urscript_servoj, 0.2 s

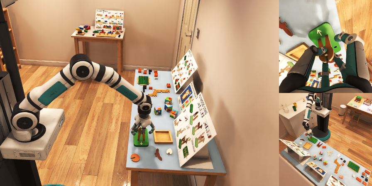R joints -19 44 89 17 45 -94, 621 247 93, -2 21 -98, -19 96 21, 8, tips 0 -8 146, 49 -16 147, 8 13 148, -8 10 151, -49 -16 147. Torso joints 644. Base. Camera 582 -864 1048, 1 85 -52, 100 2 5
servoj([-0.3272, 0.7733, 1.5474, 0.3002, 0.7929, -1.6466])
rq_move(242)
set_thumb([0.000, -0.008, 0.146])
set_index([0.049, -0.016, 0.147])
set_middle([0.008, 0.013, 0.148])
set_ring([-0.008, 0.010, 0.151])
set_little([-0.049, -0.016, 0.147])
set_torso([0.644])
set_base([0.000, 0.000, 0.0000])

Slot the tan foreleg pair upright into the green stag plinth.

servoj([-0.3194, 0.7692, 1.5648, 0.3021, 0.7693, -1.6521])
rq_move(255)
set_thumb([0.000, 0.001, 0.142])
set_middle([0.007, 0.009, 0.146])
set_ring([-0.005, 0.002, 0.147])
set_base([0.000, 0.000, 0.0001])
